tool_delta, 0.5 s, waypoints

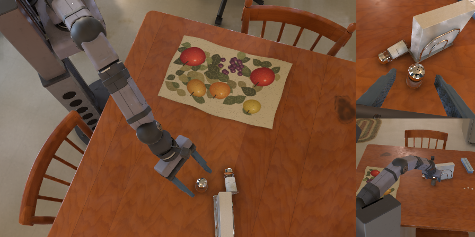R 12 1103 184, 49 79 -37, -60 0 -80, 84. Camera 1166, -5 94 34, 100 5 0

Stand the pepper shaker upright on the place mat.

R496500529500501500500
